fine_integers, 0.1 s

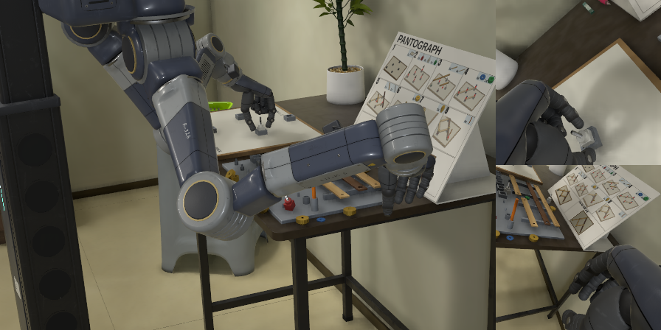R 354 -472 128, 6 30 -95, 70 66 26, 20, tips 15 30 124, 21 64 126, 4 64 125, -12 65 122, -28 67 109. L 519 320 40, 4 -1 -100, -100 9 -4, 15, tips 15 -26 124, 15 -68 126, 7 -44 72, -10 -40 66, -21 -39 59. Base. Camera -366 -1489 629, 40 86 -33, 90 -44 -6
35421,-47242,12848,-11736,-28085,-4755,1954,1505,2963,12432,2099,6406,12553,404,6429,12550,-1245,6481,12178,-2770,6726,10894,51865,31969,3982,-21038,23027,-521,1501,1523,-2606,12441,1533,-6770,12570,655,-4445,7236,-994,-4014,6589,-2139,-3915,5918,0,0,0

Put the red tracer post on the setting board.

35420,-47239,12850,-11737,-28087,-4750,1954,1497,2878,12393,2098,6378,12530,406,6496,12509,-1248,6529,12180,-2762,6740,10886,51829,31823,4650,-21038,23027,-520,1504,1554,-2588,12442,1566,-6760,12567,654,-4438,7373,-993,-4017,6631,-2105,-3918,5907,1,-1,-1
